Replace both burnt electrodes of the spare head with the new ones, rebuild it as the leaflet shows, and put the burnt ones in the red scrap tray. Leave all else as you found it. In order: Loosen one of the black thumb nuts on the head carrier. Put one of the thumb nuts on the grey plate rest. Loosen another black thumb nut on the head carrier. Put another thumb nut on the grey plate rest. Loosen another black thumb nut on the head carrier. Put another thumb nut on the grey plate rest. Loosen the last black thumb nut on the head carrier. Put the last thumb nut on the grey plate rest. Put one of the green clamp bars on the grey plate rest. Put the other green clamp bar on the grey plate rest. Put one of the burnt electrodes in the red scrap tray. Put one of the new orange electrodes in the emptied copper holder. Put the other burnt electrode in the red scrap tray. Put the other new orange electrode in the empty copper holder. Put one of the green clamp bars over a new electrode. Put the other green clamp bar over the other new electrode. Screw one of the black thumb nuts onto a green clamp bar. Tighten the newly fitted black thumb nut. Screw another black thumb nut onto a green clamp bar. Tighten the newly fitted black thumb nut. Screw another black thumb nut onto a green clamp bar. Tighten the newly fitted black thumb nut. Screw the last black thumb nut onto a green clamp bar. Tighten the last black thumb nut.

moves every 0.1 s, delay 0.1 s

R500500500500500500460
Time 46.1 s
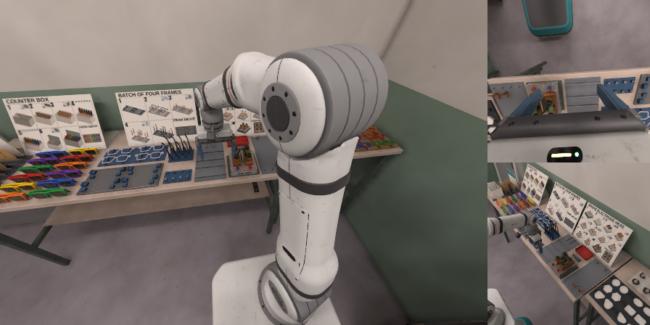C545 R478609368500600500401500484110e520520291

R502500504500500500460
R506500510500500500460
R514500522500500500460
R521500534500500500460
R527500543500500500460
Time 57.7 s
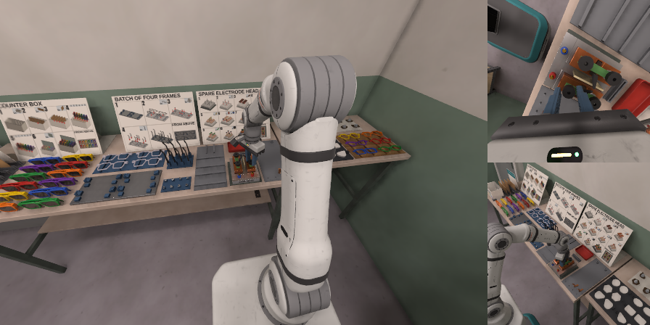C545 R512635386500600500442500582030e525525309

R500499500500555500500
R500499500500555500500
R500500500500556500500
R500500499500556500500
R500500499500556500500
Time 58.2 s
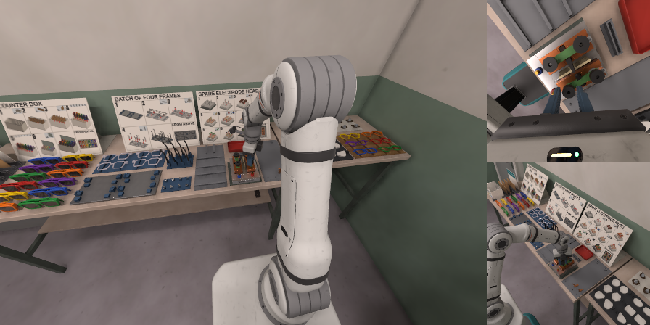C545 R511635385500600499531500595030e525525309

R500500500500552500490
R500500500500532500500
R500500500500512499500
hold
R500499500500496500500
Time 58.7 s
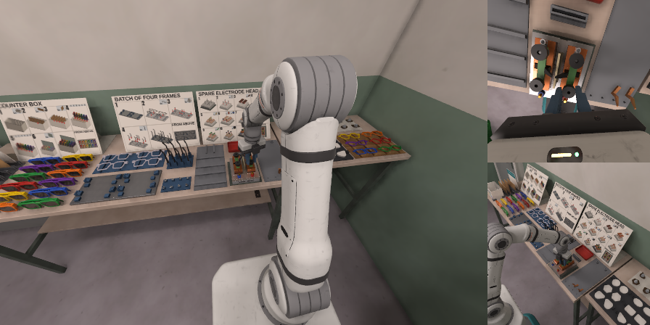C545 R511635385500600499590500543025e525525309

R500499500500476500495
R500499500500456500500
R500499500500447500500
R500499500500445500500
R499500500500444500500
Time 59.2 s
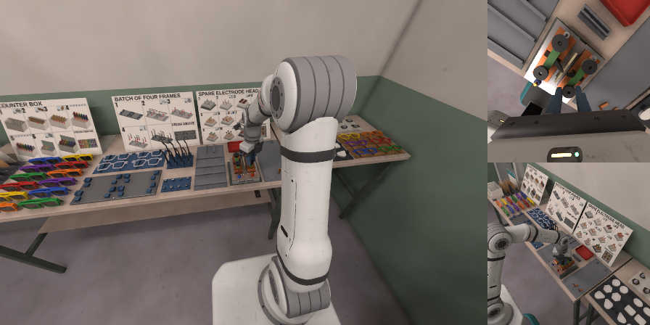C545 R511635385500600500564500577025e525525309

R499500500500444500500
R499500500500444501500
R499500500500445501500
R499500500500445500500
R499500500500444500500
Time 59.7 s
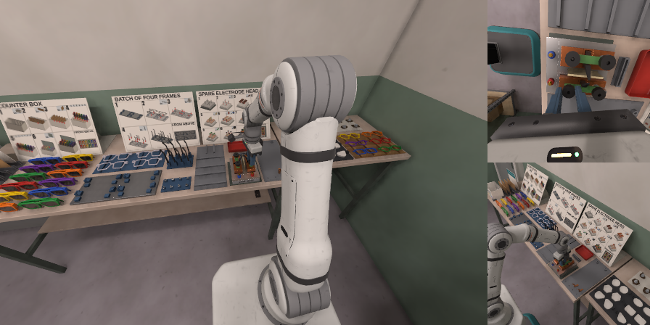C545 R512635386500600500458500591025e525525309

R500500500500444500500
R500500499500444500500
R500500499500444500500
R500500499500445500500
R500500499500445500500
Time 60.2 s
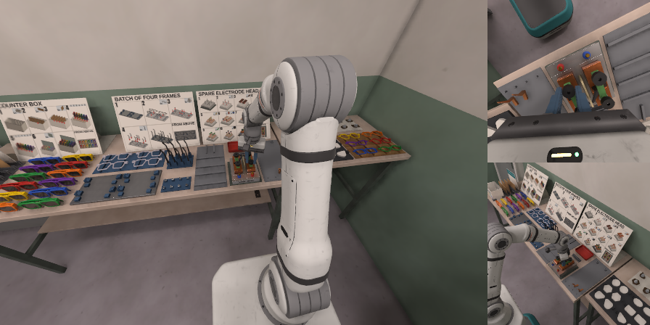C545 R511635386500600501401500510025e525525309

R500499499499444500500
R500499499499444500500
R500499499500445500500
R500499499500445501500
R500499499500444500500
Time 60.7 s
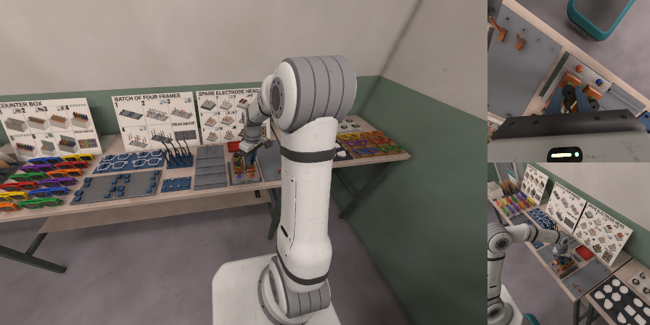C545 R511635386500600500440500420025e525525309

R500499499500444500500
R500499499500444500500
R500499499500445500500
R500499499500445500500
R500499500500444500500
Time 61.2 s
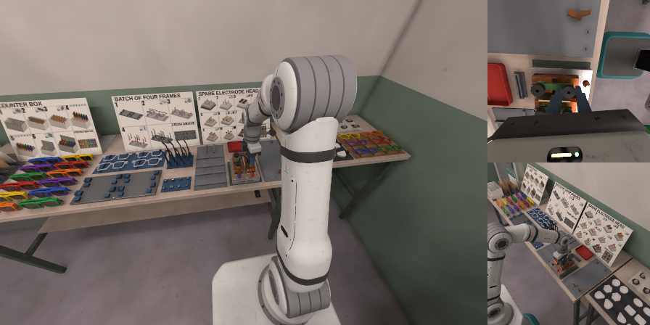C545 R510635386500600500528500404025e525525309

R500499500500444501500
R500499500500444501500
R500499500500448500514
R500499500500467500506
hold
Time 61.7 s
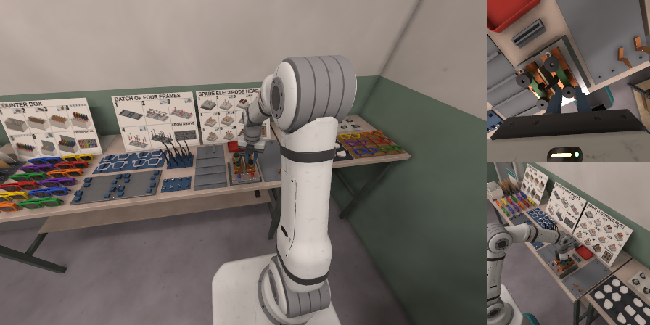C545 R511635385500600499598500482025e525525309

hold
hold
hold
hold
hold
R500500499500522500500
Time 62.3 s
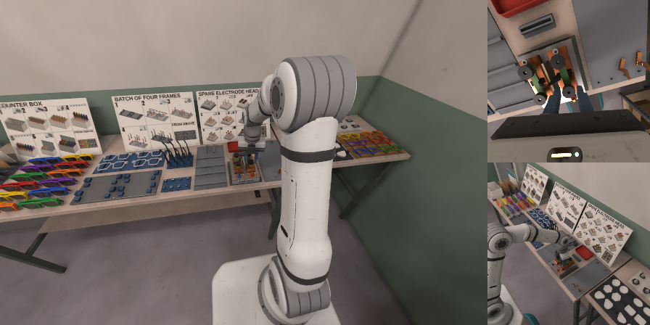C545 R511635385500600499600500492031e525525309

R500500499500545500500
R500500500500555500500
R500500500500556500500
R500500500500556499500
R500500500500555499500
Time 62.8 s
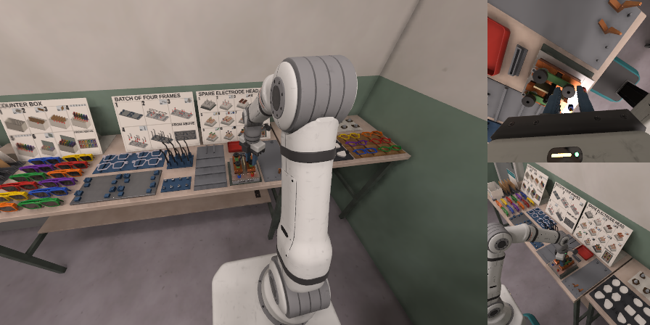C545 R510635385499600499561500421031e525525309

R500500500500555500500
R500500500500556500500
R500500500500556500500
R500500500500555500500
R500500500500555500500
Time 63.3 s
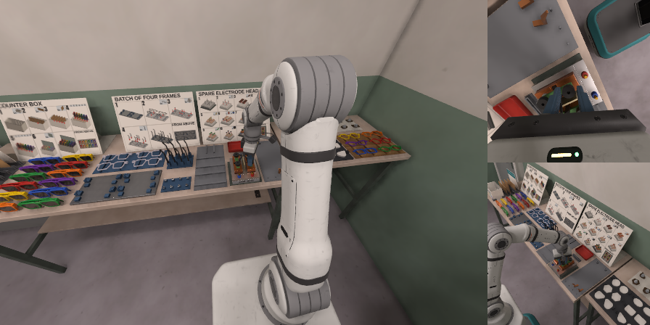C545 R511635386499600500464500407031e525525309

R500500500500556500500
R500500500499556500500
R500500500499556500500
R500499500500555500500
R500499499500555500500
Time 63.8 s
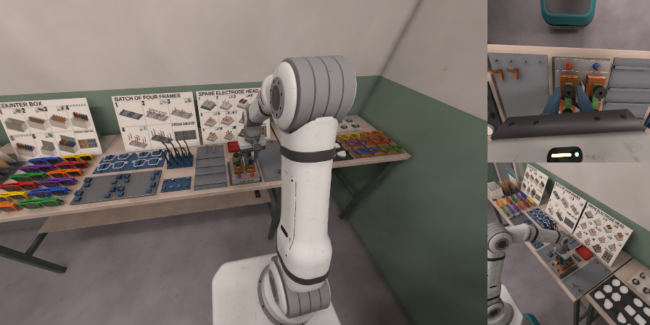C545 R511635386500600500401500483031e525525309

R500500499500556500500
R500501500500556500500
R500500500500555500500
R500499500500555500500
R500499500500556500500
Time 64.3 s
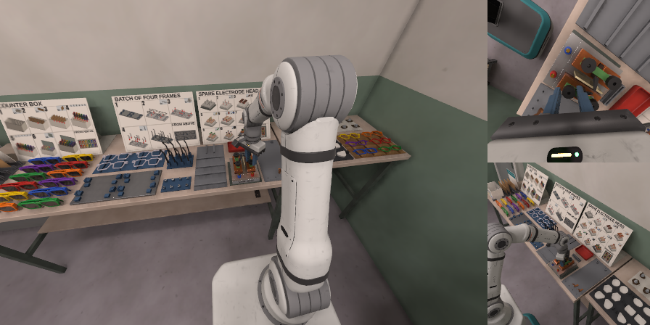C545 R512635386500600500434500575031e525525309

R500500500500556500500
R500500500500555500500
R500500500500555500500
R500500500500556500500
R500500500499556500500
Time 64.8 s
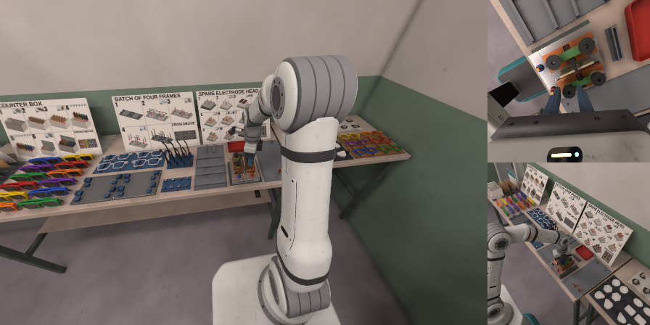C545 R511635385500600500531500595031e525525309

R500499500499555500500
R500500500500552499500
R500500499500533499500
R500500499500512500500
hold
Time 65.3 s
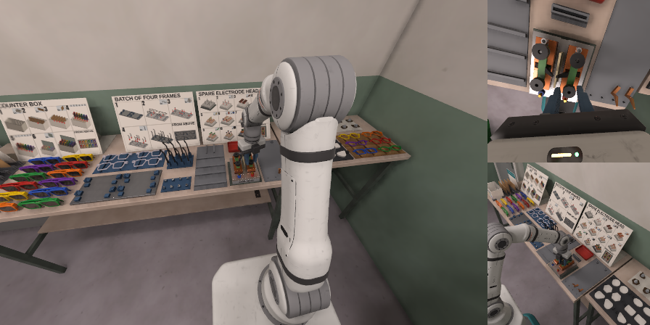C545 R511635385500600499590500544031e525525309

R500499500500500500489
hold
hold
hold
R499500500500496500500
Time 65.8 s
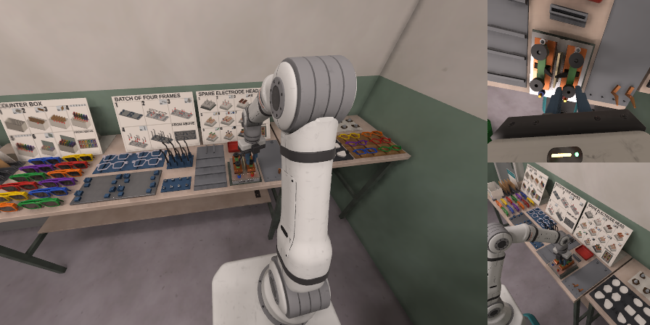C545 R511635385500600499590500543025e525525309

R499500500500477500500
R499500500500456500500
R499500500500446501500
R499500500500444501500
R499500500500444501500
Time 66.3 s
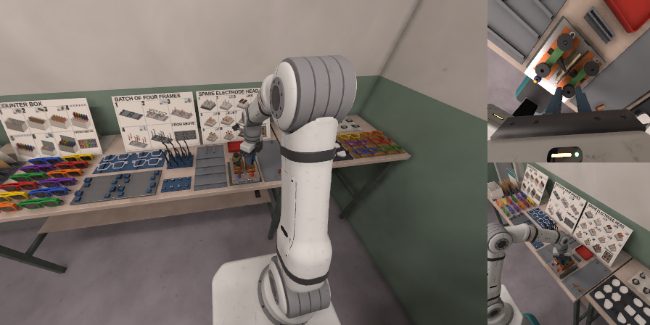C545 R511635385501600499548500588025e525525309

R499500500500444501500
R499500500500443501500
R499500500500443500500
R499500500500444500500
R499500499500444501500
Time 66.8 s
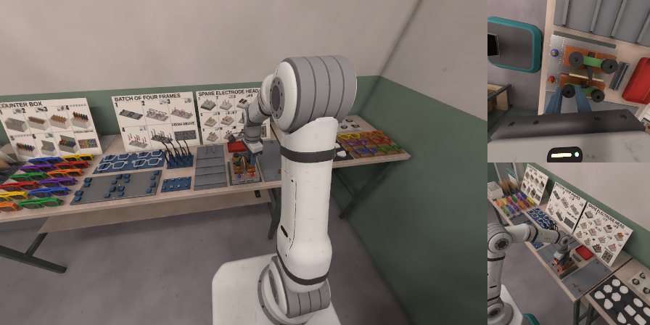C545 R512635386501600500449500586025e525525309

R499500499500444501500
R499500499500444500500
R499500499500444500500
R499500499500443500500
R500500499499443500500
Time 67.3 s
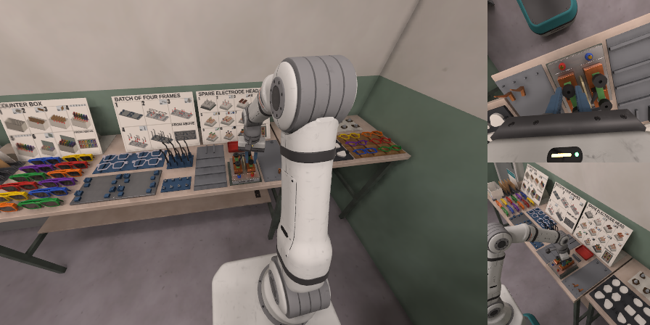C545 R511635386500600501401500511025e525525309

R500500499499444500500
R500500499500444500500
R500500499500444501500
R500500499500445500500
R500500499500445500500
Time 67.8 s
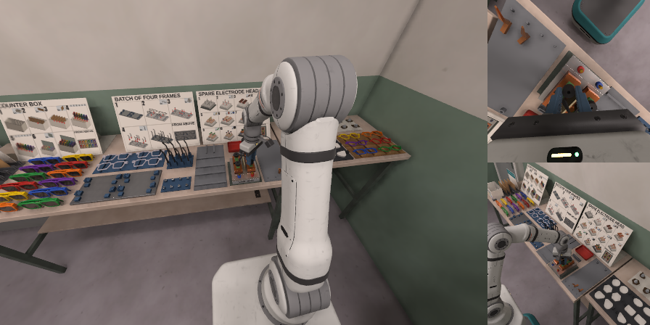C545 R511635386499600500448500414025e525525309

R500500499500444500500
R500500499500444500500
R500500499500444500500
R500500500500445500500
R500500500500445500500
